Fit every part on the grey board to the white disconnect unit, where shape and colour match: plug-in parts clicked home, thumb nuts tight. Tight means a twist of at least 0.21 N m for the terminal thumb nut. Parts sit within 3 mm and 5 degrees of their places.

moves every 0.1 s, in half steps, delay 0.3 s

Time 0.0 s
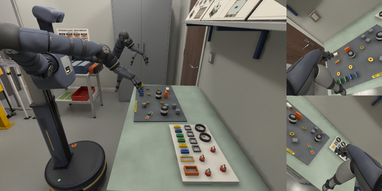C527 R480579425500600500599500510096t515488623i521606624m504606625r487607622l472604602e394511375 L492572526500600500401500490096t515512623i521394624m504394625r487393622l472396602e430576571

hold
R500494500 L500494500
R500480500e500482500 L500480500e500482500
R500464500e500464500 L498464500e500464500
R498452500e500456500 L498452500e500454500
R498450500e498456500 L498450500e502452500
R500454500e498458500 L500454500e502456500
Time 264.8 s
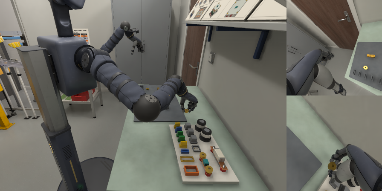C527 R567616433500600501596500527019t515527624i524562626m506561625r490543556l478542551e504565357 L488556562500600500432500427096t515512623i521394624m504394625r487393622l472396602e412561555

R531490398498514500500
R531490398498514500500
R531492400498514498500
R529496400500514500500e477504488
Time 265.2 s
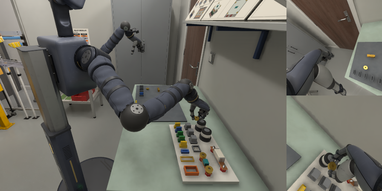C527 R575614408499600501599501515019t515527624i524562626m506561625r490543556l478542551e492570349 L488556562500600500432500427096t515512623i521394624m504394625r487393622l472396602e412561555

R528510405500514500500e484502491
R526530415498512500500e487506496
R518544437498508498500e492510500
R510548467500504498500
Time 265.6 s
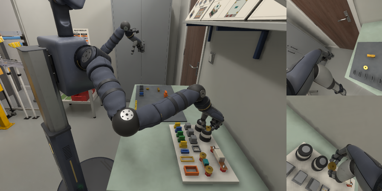C527 R581613389499600501600501506019t515527624i524562626m506561625r490543556l478542551e487572347 L488556562500600500432500427096t515512623i521394624m504394625r487393622l472396602e412561555

R504538487
R502516498
hold
hold
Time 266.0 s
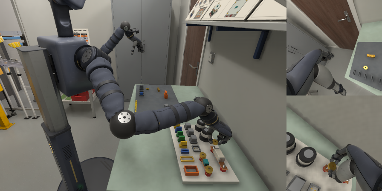C527 R585623377499600501600501501019t515527624i524562626m506561625r490543556l478542551e485574347 L488556562500600500432500427096t515512623i521394624m504394625r487393622l472396602e412561555

R498500500502502500500
R498504498
R498510500502500502500
R500514500
R500512500
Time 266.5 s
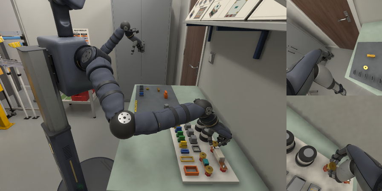C527 R585624377500600501600500500019t515527624i524562626m506561625r490543556l478542551e485575347 L488556562500600500432500427096t515512623i521394624m504394625r487393622l472396602e412561555

R498510500
R500506500
hold
hold
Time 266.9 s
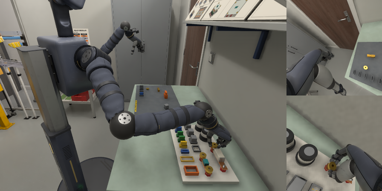C527 R584626377499600502600501500019t515527624i524562626m506561625r490543556l478542551e485575348 L488556562500600500432500427096t515512623i521394624m504394625r487393622l472396602e412561555

hold
R498500500t501508498i498493498m500498499
R498498500t500503500i499498500m500499500
R505498503498500498500t500499500i500501500m500501500
R512498508496500499500t500498500i501502500m500502500
R522498526t500498500i501504500m500504500
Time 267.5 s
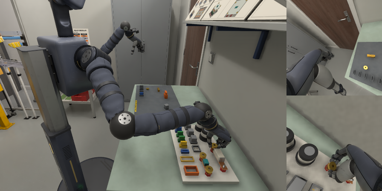C527 R585627377499600502600501500020t515527624i524562626m506561625r490543556l478542551e485576348 L488556562500600500432500427096t515512623i521394624m504394625r487393622l472396602e412561555

R522500540t501499500i500504500
R485500538
R445500519t502503499m500502500
R457498488t501503500i500503500m500502501r500500503l500500503
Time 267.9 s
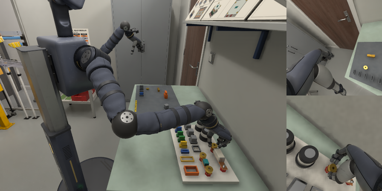C527 R586627379499600500600501500029t512520625i524564626m506563625r490543556l478542551e488575349 L487556562500600500432500427096t515512623i521394624m504394625r487393622l472396602e412561555

R495496466i500502500m500502501r500498506l500499504e490492492
R510500455t500502500m500501500r500498504
R511504451r500499502
R522504459m499494498r500500502l500500502 L503500495
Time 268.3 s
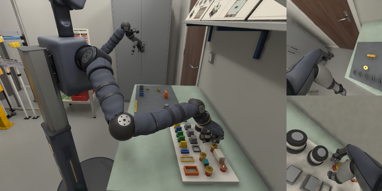C527 R581627383500600500600500500029t515523624i524567626m506567625r490543556l478542551e483577348 L488557562500600500432500427096t515512623i521394624m504394625r487393622l472396602e412561555

R538500474m499495498
R524496506m500499499r500500502
R500498533r500500502l500499501 L497500505
R505498546m500501501
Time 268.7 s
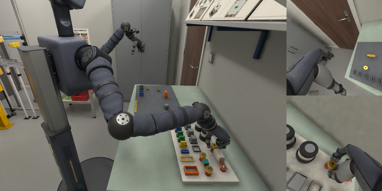C527 R585627374500600501600500500029t515525624i524569626m506568625r490541562l478541556e486574348 L488556562500600500432500427096t515512623i521394624m504394625r487393622l472396602e412561555

R514498550500500498500t505504500r500499501
R482498542t506508500r500499501l501499501
R445500521
R458500486t500501500r500500501l501499502e464506481 L500500498
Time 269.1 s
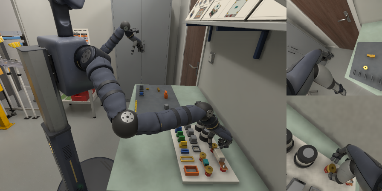C527 R587627378499600500600501500034t510519625i524569626m506568625r490541564l478541557e488574349 L488556562500600500432500427096t515512623i521394624m504394625r487393622l472396602e412561555

R497498464r500500501
R510500457
R509502453
R523504461m499494498 L502498498
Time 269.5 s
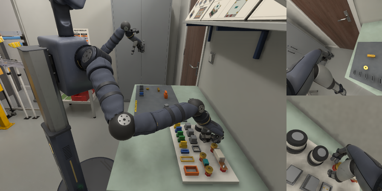C527 R581627383500600500600500500027t516526625i524569626m506569626r490540565l478539558e483576347 L488557563500600500432500427096t515512623i521394624m504394625r487393622l472396602e411561555

R538500476m500495498
R524498506m500499500
R500498531 L498502502
R505498546m500501501
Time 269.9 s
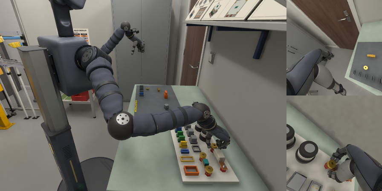C527 R584627375500600500600500500029t515525625i524569626m506569626r490540565l479539559e484575347 L488557562500600500432500427096t515512623i521394624m504394625r487393622l472396602e412561555

R512498553t506504500m500501500
R482498542t507508499
R445500521t504508499e458512482 L503502504
R459500488t500501500
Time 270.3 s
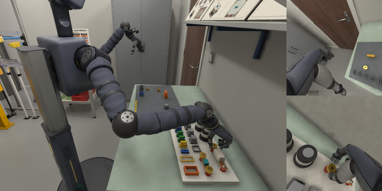C527 R587627378500600500600500500034t510519625i524569626m506568626r490540566l479539559e488574349 L488556562500600500432500427096t515512623i521394624m504394625r487393622l472396602e412561555

R497498464 L495496497
R510500455t498498500
R507504454m499496499
R523504463m499494498 L503500495
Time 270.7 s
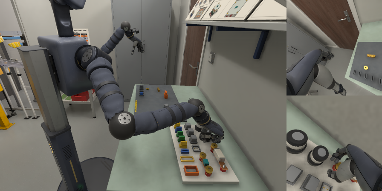C527 R581626383501600500600499501028t517526624i524569626m507570626r490540566l479539559e484575347 L487556563500600500432500427096t515512623i521394624m504394625r487393622l472396602e411561555

R540500476m500495498
R524498506m500499500
R498500531 L499500504
R503498546t502503500m500501501
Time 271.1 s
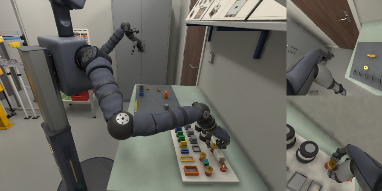C527 R584627375500600500600500500029t515525624i524569626m506569625r490540566l479539559e484575347 L488557562500600500432500427096t515512623i521394624m504394625r487393622l472396602e412561555

R514498550t505505500
R483498540t506508500
R445500519t503508499e458512482
R459500488t500501500
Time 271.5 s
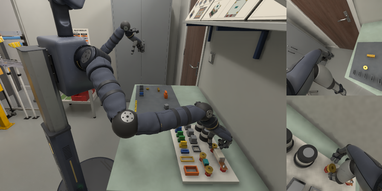C527 R587627380500600500600500500035t512518625i524569626m506568625r490540566l479539559e489574350 L487556562500600500432500427096t515512623i521394624m504394625r487393622l472396602e412561555

R497498466t499499500
R510500457t499498500
R508502456
R523504461m499494498 L504500497
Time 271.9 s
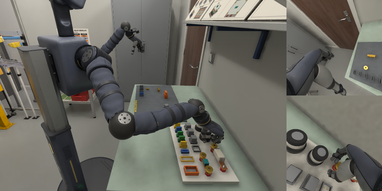C527 R581627383500600500600500500026t516527624i524569626m507569626r490540566l479539559e484575347 L488556563500600500432500427096t515512623i521394624m504394625r487393622l472396602e411561555

R538500476 L499498496
R524496506m500499500r500500501 L498498498
R500498531m500501500 L498500502
R503500548 L499502504
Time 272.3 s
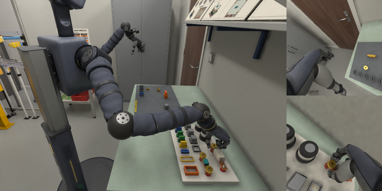C527 R584627375500600500600500500029t515525624i524569626m506569626r490540566l479539559e484574347 L488557562500600500432500427096t515512623i521394624m504394625r487393622l472396602e412561555

R512498553t505504500
R484498542t506508499e498500498 L499502504
R445500521t503507499
R459500488t500501500 L500498498
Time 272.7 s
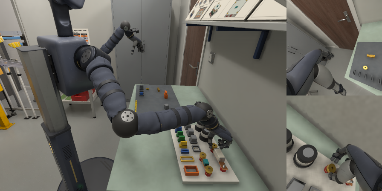C527 R587627378500600500600500500034t510519625i524569626m506568625r490540566l479539559e488574349 L488556562500600500432500427096t515512623i521394624m504394625r487393622l472396602e412561555

R497498464
R510500455
R507504454m499496499
R523504463t500499500m499494499 L502500498
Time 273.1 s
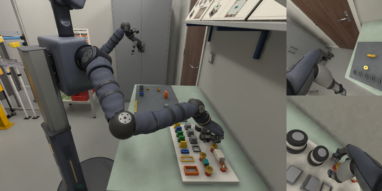C527 R581627383500600500600500500027t516527624i524569626m506569625r490540566l479539559e484575347 L488557563500600500432500427096t515512623i521394624m504394625r487393622l472396602e411561555

R538500476m499495499
R524496506m500499500
R500498531t500501500m500501500
R503498548t502503500
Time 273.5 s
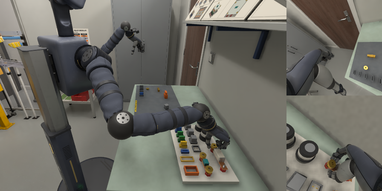C527 R584628375500600500600500500028t515525624i524569626m506569625r490540566l479539559e484574347 L488557562500600500432500427096t515512623i521394624m504394625r487393622l472396602e412561555

R512498553t505504500e527490511
R481498540t507508499
R445500519t503507499
R459502488t500501500
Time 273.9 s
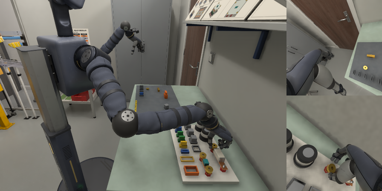C527 R587627378500600500600500500034t510519625i524569626m506568625r490540566l479539559e488573348 L488556562500600500432500427096t515512623i521394624m504394625r487393622l472396602e412561555

R497498466
R510500457
R508502456t499499500m499496499
R523504461m499494499
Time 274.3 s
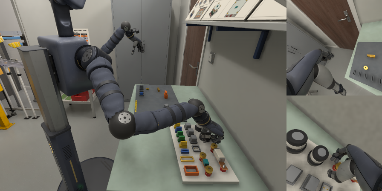C527 R581627383500600500600500500027t516526624i524569626m506569625r490540566l479539559e484575347 L488556562500600500432500427096t515512623i521394624m504394625r487393622l472396602e412561555

R538502474 L497498496
R524496506m500499500
R495498527m500501500 L498502502
R484498523 L499502504
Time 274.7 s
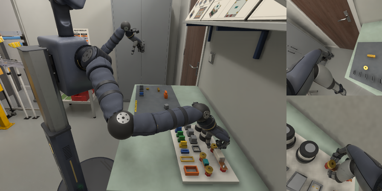C527 R584628375500600500600500500029t515525624i524569626m506569625r490540566l479539559e484574347 L488556562500600500432500427096t515512623i521394624m504394625r487393622l472396602e412561555

R484498509t505503500e490498492
R490498502t504504500e493496493
Rt502502500
Rt500501500
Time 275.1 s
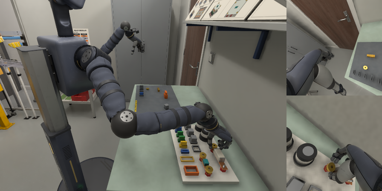C527 R585627377500600500600500500031t512522625i524569626m506568625r490540566l479539559e486574347 L488557562500600500432500427096t515512623i521394624m504394625r487393622l472396602e412561555

Rt499499500
hold
R504500501
R513500506
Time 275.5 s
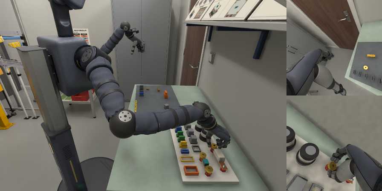C527 R584627377500600500600500500028t516526624i524569626m506569625r490540566l479539559e485573347 L488556562500600500432500427096t515512623i521394624m504394625r487393622l472396602e412561555

R523500524
R522500540
R483500536t501506499
R442500518t501505499
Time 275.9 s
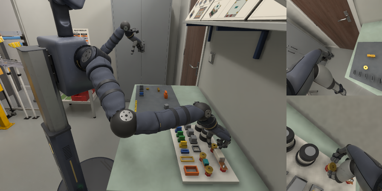C527 R586627378500600500600500500032t514521625i524569626m506569625r490540566l479539559e488572348 L487556562500600500432500427096t515512623i521394624m504394625r487393622l472396602e412561555

R457500488t500502500
R497496466
R510500457t500499500
R509504453m499495499
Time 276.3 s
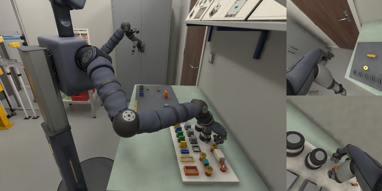C527 R582628384500600500600500500028t515525624i524569626m506569625r490540566l479539559e485574347 L488557563499600500432500427096t515512623i521394624m504394625r487393622l472396602e412561555

R523504461m499494498 L501498496
R538500476m499495498e534480509 L497498496
R524496508m500499500
R500498531t500501500m500501501 L499502504
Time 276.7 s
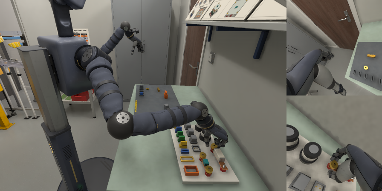C527 R583627377500600500600500501030t515525624i524570626m507572626r490540566l479539559e483574346 L488557563500600500432500427096t515512623i521394624m504394625r487393622l472396602e411561555

R503500544
R512498551t506505500
R482498542t507508500
R445500521t504508500
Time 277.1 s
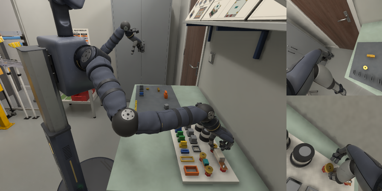C527 R587628376500600500600500500032t510521624i524569626m506568625r490540566l479539559e487572347 L488556562500600500432500427096t515512623i521394624m504394625r487393622l472396602e412561555

R459502488t500501500
R497498464
R510500455
R507502454t499499500e494490491
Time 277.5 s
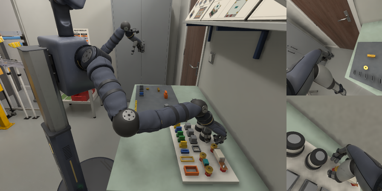C527 R582628384500600500600500500027t517526625i524569626m506569626r490540566l479539559e485574347 L488557563499600500432500427096t515512623i521394624m504394625r487393622l472396602e411561555

R521502463m499494498 L504500497
R538500476m500495498 L499498496
R523498504m500499500
R500498531 L498500502
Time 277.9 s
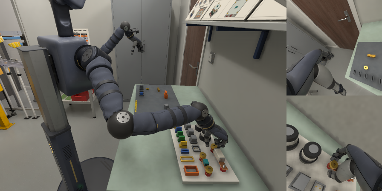C527 R583627377500600500600500501030t516525625i524570626m506572626r490540566l479539559e483573346 L488557563500600500432500427096t515512623i521394624m504394625r487393622l472396602e411561555

R505500546
R514498550t504505499
R481498540t505508499
R445502521t503508499
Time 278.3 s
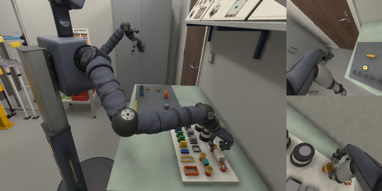C527 R586628376500600500600500500032t512521625i524569626m506568625r490540566l479539559e487572347 L488556562500600500432500427096t515512623i521394624m504394625r487393622l472396602e412561555

R459502488t500501500
R495496464e490492490
R510498457t499498500
R507502454m499496498
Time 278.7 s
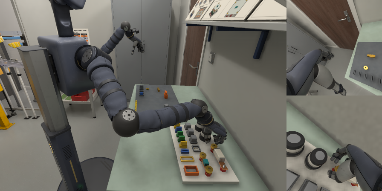C527 R582628384500600500600500500027t516526624i524569626m506568626r490540566l479539559e486574347 L488557563499600500432500427096t515512623i521394624m504394625r487393622l472396602e412561555

R523504461m499494498 L502500498
R538502476m499496498
R524498506m500499500
R500498531t500501500m500501500
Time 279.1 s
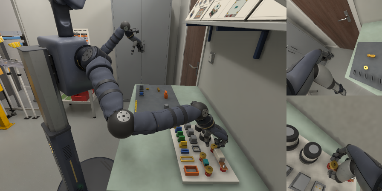C527 R583627377500600500600500501030t515525624i524570626m507571626r490540566l479539559e484573346 L488557563500600500432500427096t515512623i521394624m504394625r487393622l472396602e412561555

R503498546
R512498553t505504500 L498500502
R482498542t507508500 L499500504
R445500521t504508499
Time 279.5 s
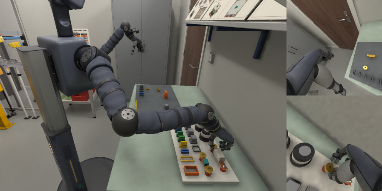C527 R586628376500600500600500500031t510522624i524569626m506568625r490540566l479539559e487572347 L488556562500600500432500427096t515512623i521394624m504394625r487393622l472396602e412561555

R459500488t500501500e464506483 L500500498
R497498464
R510500455
R507502454m499496499
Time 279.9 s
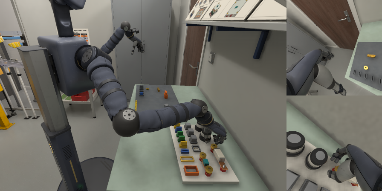C527 R582628384500600500600500500027t516526624i524569626m506569625r490540566l479539559e486574347 L488557563499600500432500427096t515512623i521394624m504394625r487393622l472396602e411561555

R523502463m499494499 L502498498
R538502476m500495499
R523498504m500499500
R500498531 L498502502
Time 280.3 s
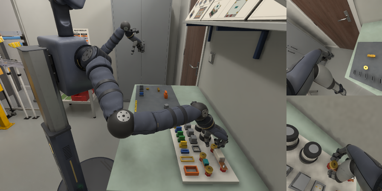C527 R583627377500600500600500501030t515526624i524570626m506572626r490540566l479539559e484573346 L488557563500600500432500427096t515512623i521394624m504394625r487393622l472396602e411561555

R505498546
R514498550t505504500m500501500
R481498540t506508499e498500498
R445500523t503509499
